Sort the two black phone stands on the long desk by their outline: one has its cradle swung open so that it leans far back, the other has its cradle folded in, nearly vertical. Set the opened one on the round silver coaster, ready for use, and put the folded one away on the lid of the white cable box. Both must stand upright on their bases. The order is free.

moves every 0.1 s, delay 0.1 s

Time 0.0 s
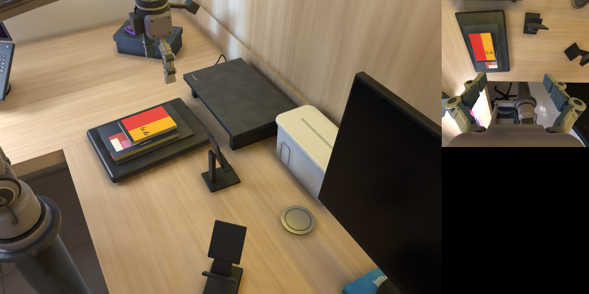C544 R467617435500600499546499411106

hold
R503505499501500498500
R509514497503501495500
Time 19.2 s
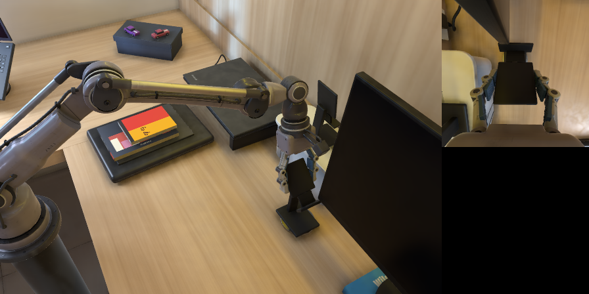C544 R549673400514595473411500454069

hold
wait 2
R500500500500500501521
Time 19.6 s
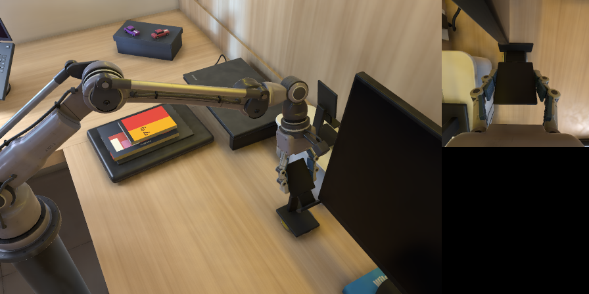C544 R549673400514595473411500454069

hold
R500500500
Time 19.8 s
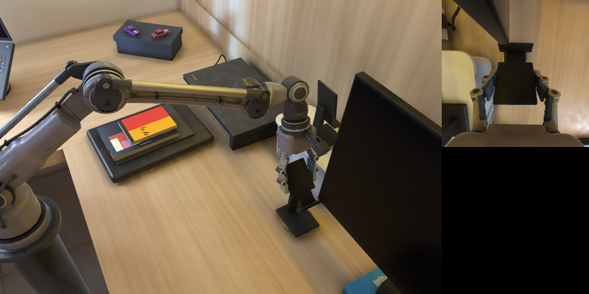C544 R549673400513595473411499454074

hold
R499495502
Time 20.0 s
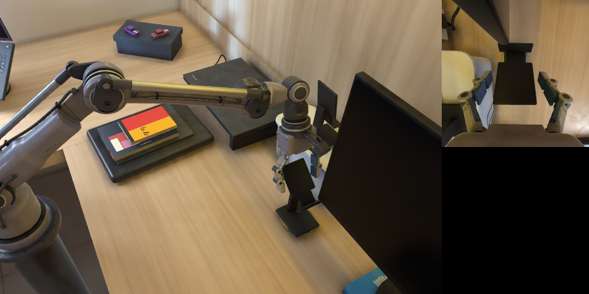C544 R549673400513595473411499454090

R498485504
R494473505
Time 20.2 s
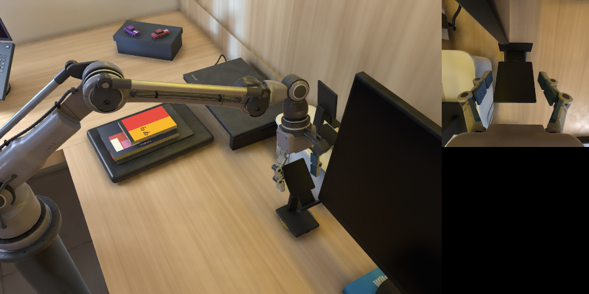C544 R548671401513595473411499454090

R489464506
R482461505
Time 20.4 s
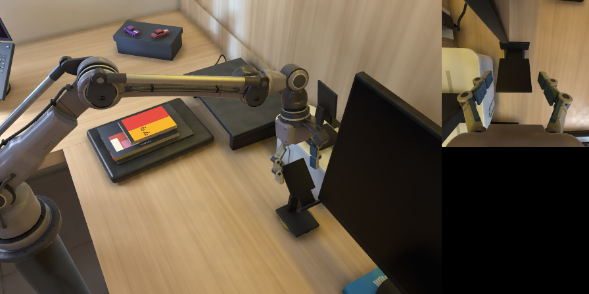C544 R547664402513595473411499454090

R474463502
R472470500
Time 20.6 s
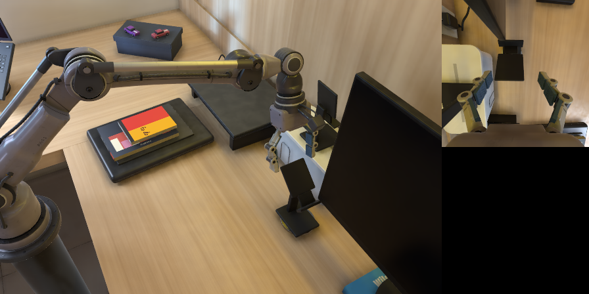C544 R542655403513595473411499454090

R474479499
R481487498
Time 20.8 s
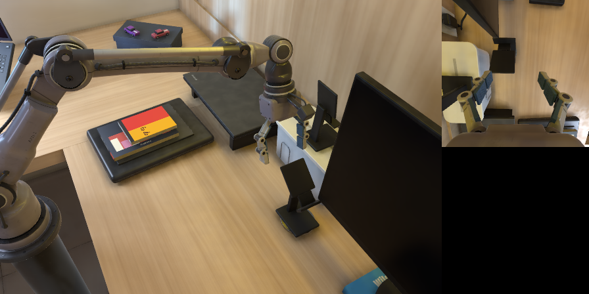C544 R536649403514595473411500454090

R491495498
R498499499
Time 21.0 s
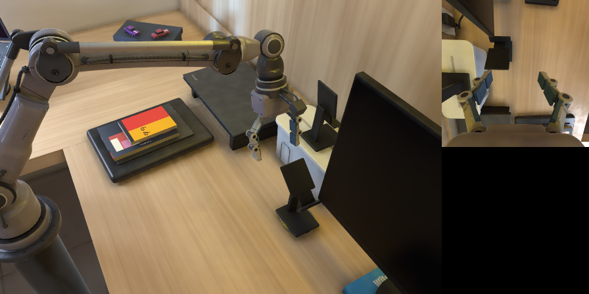C544 R532647402514595473411500454090

R500500500
hold
